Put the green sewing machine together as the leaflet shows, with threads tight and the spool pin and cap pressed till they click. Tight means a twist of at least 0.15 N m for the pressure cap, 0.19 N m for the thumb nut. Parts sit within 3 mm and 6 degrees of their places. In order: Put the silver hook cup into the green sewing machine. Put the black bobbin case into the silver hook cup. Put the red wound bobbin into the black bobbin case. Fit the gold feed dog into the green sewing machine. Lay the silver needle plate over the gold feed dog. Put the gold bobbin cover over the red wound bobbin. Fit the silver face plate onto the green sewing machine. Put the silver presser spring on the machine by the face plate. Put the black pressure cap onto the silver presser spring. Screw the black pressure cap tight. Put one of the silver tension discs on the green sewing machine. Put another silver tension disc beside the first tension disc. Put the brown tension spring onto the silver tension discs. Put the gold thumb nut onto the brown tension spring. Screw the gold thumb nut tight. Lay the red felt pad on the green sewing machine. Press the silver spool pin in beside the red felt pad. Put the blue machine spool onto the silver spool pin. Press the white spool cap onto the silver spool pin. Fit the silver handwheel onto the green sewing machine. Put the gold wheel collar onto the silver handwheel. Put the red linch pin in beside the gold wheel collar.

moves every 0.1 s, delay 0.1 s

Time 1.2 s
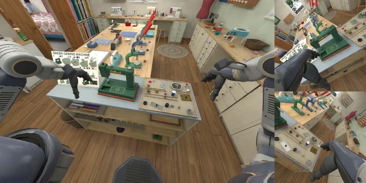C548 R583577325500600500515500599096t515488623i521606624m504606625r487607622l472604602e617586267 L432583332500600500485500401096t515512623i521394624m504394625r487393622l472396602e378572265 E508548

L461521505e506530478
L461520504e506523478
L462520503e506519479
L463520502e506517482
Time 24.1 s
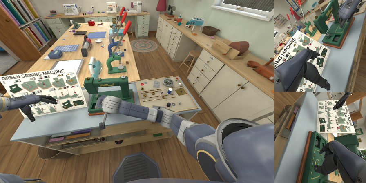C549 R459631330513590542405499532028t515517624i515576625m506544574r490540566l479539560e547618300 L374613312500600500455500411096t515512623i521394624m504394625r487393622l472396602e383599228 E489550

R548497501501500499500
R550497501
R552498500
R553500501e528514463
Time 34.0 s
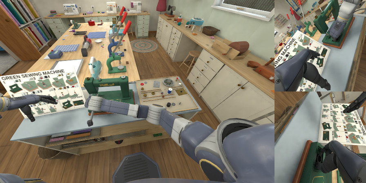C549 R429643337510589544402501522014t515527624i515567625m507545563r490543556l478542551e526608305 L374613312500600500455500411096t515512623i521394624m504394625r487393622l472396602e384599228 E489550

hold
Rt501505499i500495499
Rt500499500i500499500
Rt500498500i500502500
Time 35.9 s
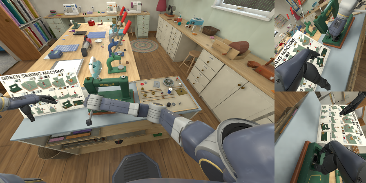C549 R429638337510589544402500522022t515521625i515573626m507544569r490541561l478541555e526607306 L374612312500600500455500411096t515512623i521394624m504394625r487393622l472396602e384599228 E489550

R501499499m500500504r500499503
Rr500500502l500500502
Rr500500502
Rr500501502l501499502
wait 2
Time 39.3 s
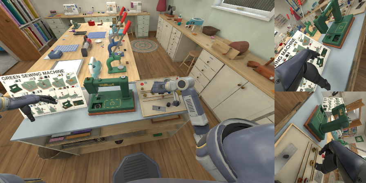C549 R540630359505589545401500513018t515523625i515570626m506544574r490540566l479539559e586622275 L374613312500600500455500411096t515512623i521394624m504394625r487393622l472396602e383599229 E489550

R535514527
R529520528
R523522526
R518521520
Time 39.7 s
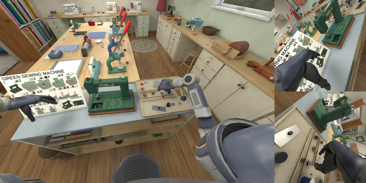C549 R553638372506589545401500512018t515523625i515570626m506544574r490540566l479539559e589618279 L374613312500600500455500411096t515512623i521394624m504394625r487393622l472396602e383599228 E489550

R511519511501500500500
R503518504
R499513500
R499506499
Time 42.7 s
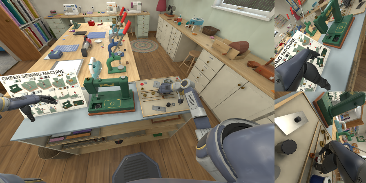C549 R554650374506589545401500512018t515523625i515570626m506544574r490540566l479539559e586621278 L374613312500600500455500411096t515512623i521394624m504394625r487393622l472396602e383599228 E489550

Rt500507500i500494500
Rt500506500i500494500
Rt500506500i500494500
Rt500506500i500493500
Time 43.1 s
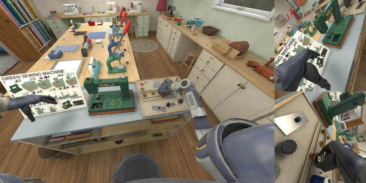C549 R554650374506589545401500512008t515531625i515564626m506544574r490540566l479539559e586621278 L374613312500600500455500411096t515512623i521394624m504394625r487393622l472396602e383599228 E489550

R501500499t501504498i501495498
Rt501508497i501492497m500500497r500500498l500500498
Ri501493497r500500497l501500497
Rt501506499i501496499m500500497
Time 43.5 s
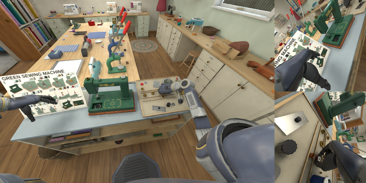C549 R554650374506589545401500512006t515532625i515561626m506544573r490540565l479539558e586621278 L374613312500600500455500411096t515512623i521394624m504394625r487393622l472396602e383599228 E489550

R500495500t500505499m500500497r500500497l501501498
R500491500m500500497l500501498
R499486498r500501498
R499483496e507495503
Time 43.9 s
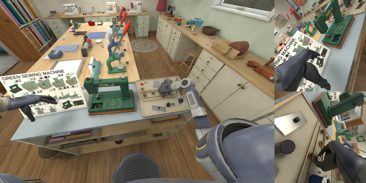C549 R554649375506589545401500512006t515532625i516562626m506544569r490540562l479540556e586620278 L374613312500600500455500411096t515512623i521394624m504394625r487393622l472396602e383599228 E489550

R500488497
hold
hold
hold
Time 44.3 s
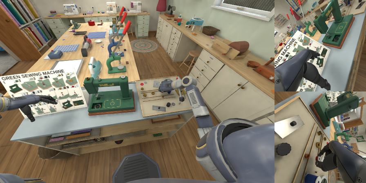C549 R553644374506589545401500512006t515532625i516562626m506544569r490541561l479540555e588619279 L374613312500600500455500411096t515512623i521394624m504394625r487393622l472396602e383599228 E489550

R500495498
R499489497
R498482495
R494478491
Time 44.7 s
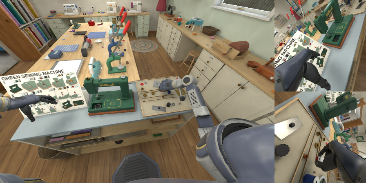C549 R553640373506589545401500512006t515532625i516562626m506544569r490541561l479540555e589618279 L374613312500600500455500411096t515512623i521394624m504394625r487393622l472396602e383599228 E489550

R487478487
R479481483
R469488478
R461493475
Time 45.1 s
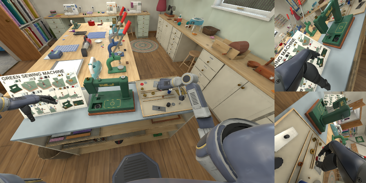C549 R546632367506589546401500512006t515532625i516562626m506544569r490541561l479540555e588619279 L374613312500600500455500411096t515512623i521394624m504394625r487393622l472396602e383599228 E489550

R458495474e489509495
R459496473e489507496
R459497472
R458497471t501505499
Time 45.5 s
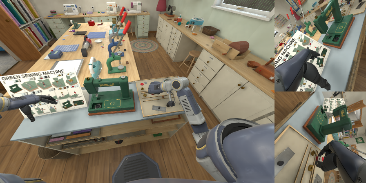C549 R525630354506589545401500512006t515532625i516562626m506544569r490541561l479540555e582624276 L374613312500600500455500411096t515512623i521394624m504394625r487393622l472396602e383599229 E489550

R458496472
R458495473
R459496473
R460497474
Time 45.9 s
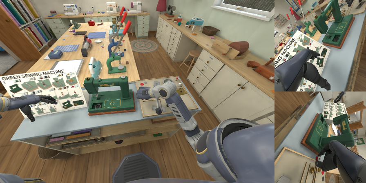C549 R506629343506589545401501512006t515532625i516562626m506544569r490541561l479540555e575626277 L374613312500600500455500411096t515512623i521394624m504394625r487393622l472396602e383599229 E489550

R459498478e488498517
R457500483
R453502489
R451502493500499501500
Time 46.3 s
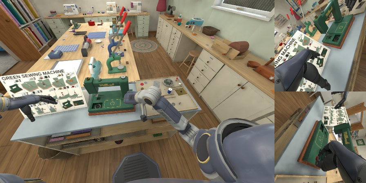C549 R489629336506589545401501512006t515532625i516562626m506544569r490541561l479540555e571625284 L374613313500600500455500411096t515512623i521394624m504394625r487393622l472396602e383599229 E489550

R451501494
R451501494
R452501495t501506498i500494498m500500499
R453501496t501507498r500501499l500500499
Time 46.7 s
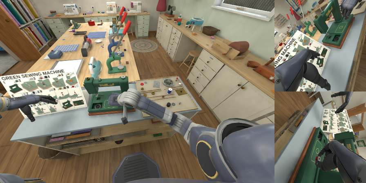C549 R467630333506589545401501511006t515532625i516562626m506544569r490541561l479540555e558621297 L374613312500600500455500411096t515512623i521394624m504394625r487393622l472396602e383599228 E489550

R452501496i501493498m500500498r500501498e463483521
R451501497t501508498m500500498l500501498e461481518
R452502498i501492498m500500498r499500498e460481512
R454503500m500500498
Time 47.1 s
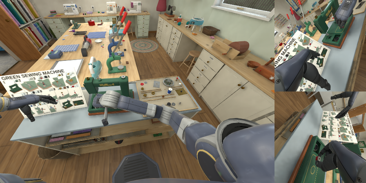C549 R445630332506589545401501511006t515532625i516562626m506544566r490542559l478541553e542613306 L374613312500600500455500411096t515512623i521394624m504394625r487393622l472396602e383599228 E489550

R463507506l500500499
R474510512
R486513514
R495514513
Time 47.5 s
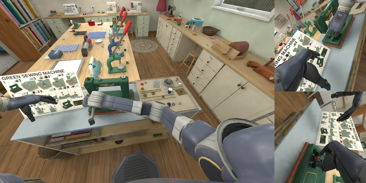C549 R429635335506589545401501511006t516532625i515562626m507544565r489542558l478541552e528607308 L374613312500600500455500411096t515512623i521394624m504394625r487393622l472396602e384599228 E489550

R499511508
R501508502t501505499i501495499
Rm500500501r500500501l501500501
Rt500505499m500500502l501500502
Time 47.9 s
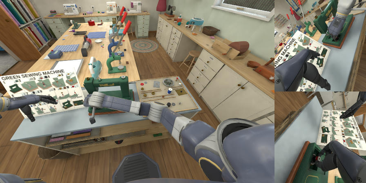C549 R428639337505589545401500511006t516532625i515562626m507544565r489542558l478541552e528607307 L374613312500600500455500411096t515512623i521394624m504394625r487393622l472396602e384599228 E489550

Rr500500502
Rm500500502l500499501
hold
hold
hold
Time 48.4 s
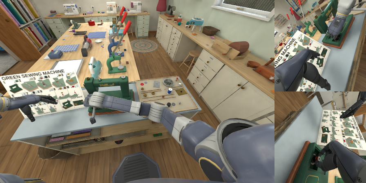C549 R429639338505589545401500511006t515532625i516562626m507544568r490542560l478540554e528607307 L374613312500600500455500411096t515512623i521394624m504394625r487393622l472396602e384599228 E489550

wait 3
R503502499
R504504500
R503505500
R503504500
R502502499
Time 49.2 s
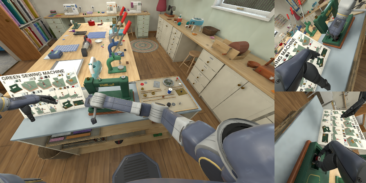C549 R429640338505589545401500511006t515532625i516562626m507544568r490542560l478540554e529608307 L374613312500600500455500411096t515512623i521394624m504394625r487393622l472396602e384599228 E489550

R502501499
hold
hold
hold
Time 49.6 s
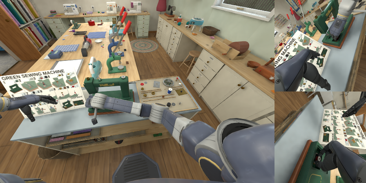C549 R430641338505589545401500511006t515532625i516562626m507544568r490542560l478540554e529609306 L374613312500600500455500411096t515512623i521394624m504394625r487393622l472396602e384599228 E489550

hold
hold
R500500499
R499500499
hold
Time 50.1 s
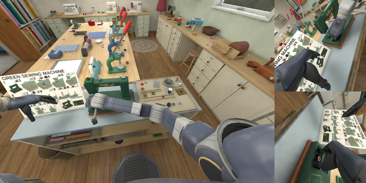C549 R429642338505589545401500511006t515532625i516562626m507544568r490542560l478540554e529609306 L374613312500600500455500411096t515512623i521394624m504394625r487393622l472396602e384599228 E489550

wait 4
R501501500
hold
R501501499
hold
hold
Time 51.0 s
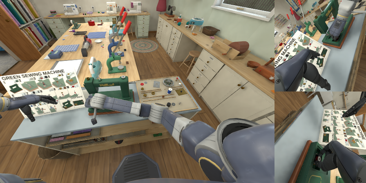C549 R429642338505589545401500511006t515532625i516562626m507544568r490542560l478540554e529609306 L374613312500600500455500411096t515512623i521394624m504394625r487393622l472396602e384599229 E489550

Rt500503499i500497499
Rt501500500i501500500
Rt500498500i500502500
R501501499t500497500i500503500
Rt500496500i499504500
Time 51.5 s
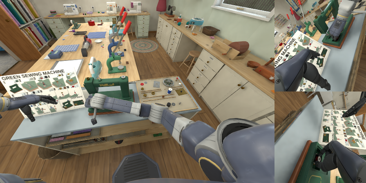C549 R429642338505589545401500511009t515530625i516563626m507544568r490542560l478540554e529609306 L374613312500600500455500411096t515512623i521394624m504394625r487393622l472396602e384599229 E489550

Rt500496500i499506500m500500502r500500501l500500501
Ri500504500r500500502l500500502
Ri500502500m500500502r500500503l500500503
Rm500500502
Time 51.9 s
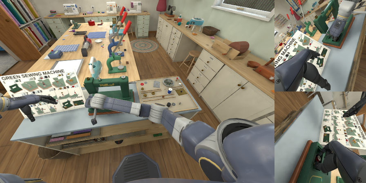C549 R429642338505589545401500511015t515526625i515568626m507544570r490541562l478540556e529609306 L374613312500600500455500411096t515512623i521394624m504394625r487393622l472396602e384599228 E489550

Rm500500502r500500502
Ri500499500m500500502r500500502l500500502
Rm499500502
Rt500501500m499500502
Rr500499501
Rm500500502l501499501
R501498499
R501495499
R502490498
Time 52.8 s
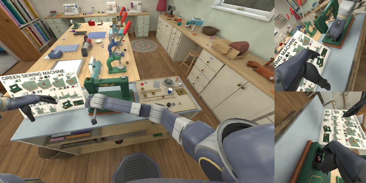C549 R429642338505589545401500511014t515527625i515567626m506544574r490541566l479539560e529609306 L374613312500600500455500411096t515512623i521394624m504394625r487393622l472396602e384599228 E489550

R503484495
R503485494
hold
hold
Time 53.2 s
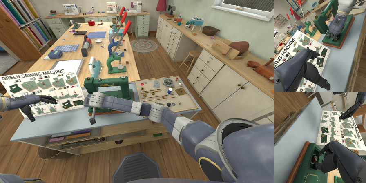C549 R429636336505589545401500511014t515527625i515567626m506544574r490541566l479539560e528608307 L374613312500600500455500411096t515512623i521394624m504394625r487393622l472396602e384599228 E489550

hold
hold
hold
R498504506
R496509511
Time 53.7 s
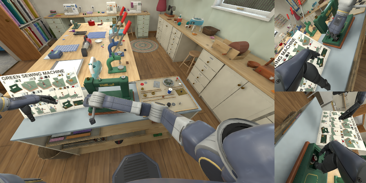C549 R429637336505589545401500511014t515527625i515567626m506544574r490540566l479539560e528608307 L374613312500600500455500411096t515512623i521394624m504394625r487393622l472396602e384599228 E489550

R497511508
R500509502
R502506499
R502504499
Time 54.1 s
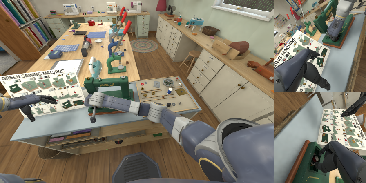C549 R428641339505589545401500511014t515527625i515567626m506544574r490540566l479539560e528608306 L374613312500600500455500411096t515512623i521394624m504394625r487393622l472396602e384599228 E489550

R500502500
R498500500
R498499499
hold
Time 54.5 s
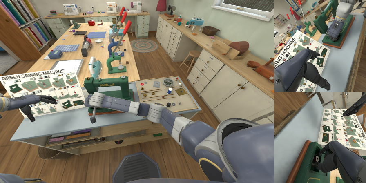C549 R427642340505589545401500511014t515527625i515567626m506544574r490540566l479539560e527608306 L374613312500600500455500411096t515512623i521394624m504394625r487393622l472396602e384599228 E489550

R500499498t500500499
hold
hold
hold
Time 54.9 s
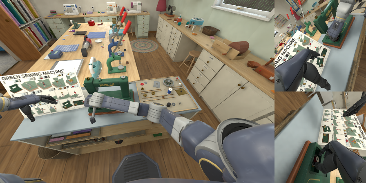C549 R427642339505589545401500511014t515526624i515567626m506544574r490540566l479539560e526608306 L374613312500600500455500411096t515512623i521394624m504394625r487393622l472396602e384599228 E489550

hold
Ri499501499
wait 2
Ri500501500
Ri500501501
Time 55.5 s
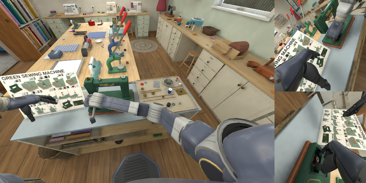C549 R427642339505589545401500511014t515526624i515567625m506544574r490540566l479539560e526608306 L374613312500600500455500411096t515512623i521394624m504394625r487393622l472396602e384599228 E489550

hold
R502499499
R504498499
R504495499
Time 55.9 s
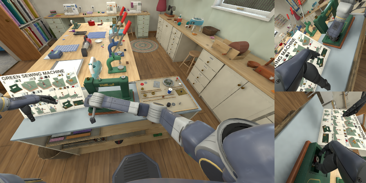C549 R427642339505589545401500511014t515526624i515568626m506544574r490541566l479539560e527608306 L374613312500600500455500411096t515512623i521394624m504394625r487393622l472396602e384599228 E489550

R504491498
R505487495e501496505
R506486492
R504491493
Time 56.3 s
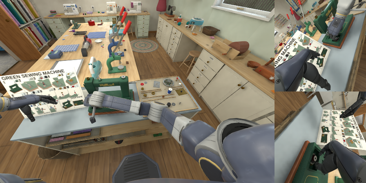C549 R429637337505589545401500511014t515526624i515568626m506544574r490541566l479539560e528607308 L374612312500600500455500411096t515512623i521394624m504394625r487393622l472396602e384599228 E489550

R502496497
hold
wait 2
R500503499
R499507499
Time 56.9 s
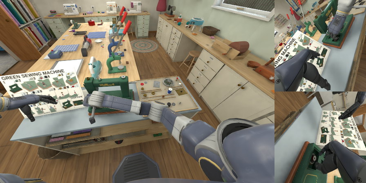C549 R429636337505589545401500511014t515526624i515568626m506544574r490541566l479539560e528607307 L374612312500600500455500411096t515512623i521394624m504394625r487393622l472396602e384599228 E489550

R499509499
R500507499
R501505499
R502503499
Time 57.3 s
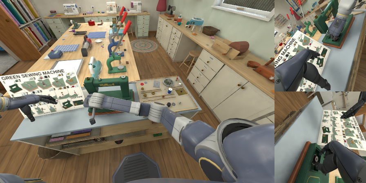C549 R428640337505589545401500511014t515526624i515568626m506544574r490540566l479539560e528608307 L374612312500600500455500411096t515512623i521394624m504394625r487393622l472396602e384599228 E489550

R503501500
R503500500
R503499500
hold
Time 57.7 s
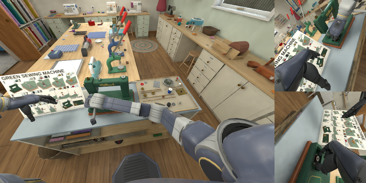C549 R429641337505589545401500511014t515526624i515568626m506544574r490540566l479539560e528608306 L374612312500600500455500411096t515512623i521394624m504394625r487393622l472396602e384599228 E489550

R502499499
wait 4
R501500499
R502501498
hold
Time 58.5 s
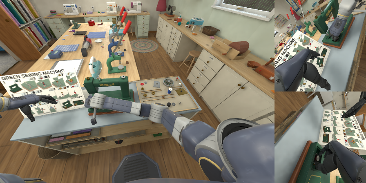C549 R429641337505589545401500511014t515526624i515568626m506544574r490540566l479539560e529609306 L374612312500600500455500411096t515512623i521394624m504394625r487393622l472396602e384599228 E489550

R503500498
R504499499
hold
hold
